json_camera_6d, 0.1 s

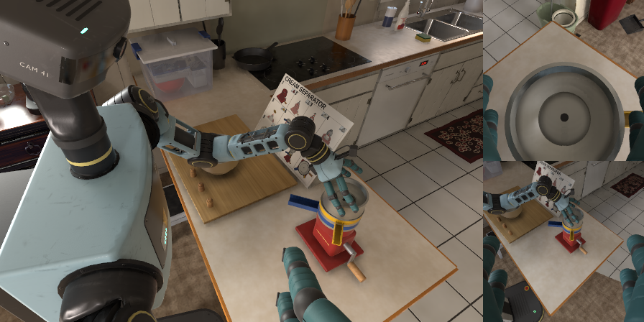R 98 98 192, 23 -18 96, 97 14 -21, 112, tips 19 -66 131, 19 66 131, -19 66 131, -19 -66 131. L 297 79 786, 68 67 29, -35 65 -67, 112, tips 18 71 128, 19 -71 129, -19 -73 128, -19 74 128. Base. Camera 864, 0 -72 -69
{"right": {"position": [0.098, 0.098, 0.192], "rotation": [0.096, -0.973, -0.208, 0.968, 0.140, -0.210], "gripper": 0.112, "thumb": [0.019, -0.066, 0.131], "index": [0.019, 0.066, 0.131], "middle": [-0.019, 0.066, 0.131], "ring": [-0.019, -0.066, 0.131]}, "left": {"position": [0.297, 0.079, 0.786], "rotation": [0.641, -0.359, -0.679, -0.350, 0.650, -0.674], "gripper": 0.112, "thumb": [0.018, 0.071, 0.128], "index": [0.019, -0.071, 0.129], "middle": [-0.019, -0.073, 0.128], "ring": [-0.019, 0.074, 0.128]}, "base": [0.000, 0.000, 0.000]}

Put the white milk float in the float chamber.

{"right": {"position": [0.098, 0.098, 0.192], "rotation": [0.096, -0.973, -0.209, 0.968, 0.141, -0.210], "gripper": 0.112, "thumb": [0.019, -0.066, 0.131], "index": [0.019, 0.066, 0.131], "middle": [-0.019, 0.066, 0.131], "ring": [-0.019, -0.066, 0.131]}, "left": {"position": [0.293, 0.062, 0.774], "rotation": [0.644, -0.362, -0.675, -0.342, 0.652, -0.676], "gripper": 0.112, "thumb": [0.018, 0.071, 0.128], "index": [0.019, -0.071, 0.128], "middle": [-0.019, -0.074, 0.128], "ring": [-0.019, 0.074, 0.127]}, "base": [0.000, 0.000, 0.000]}
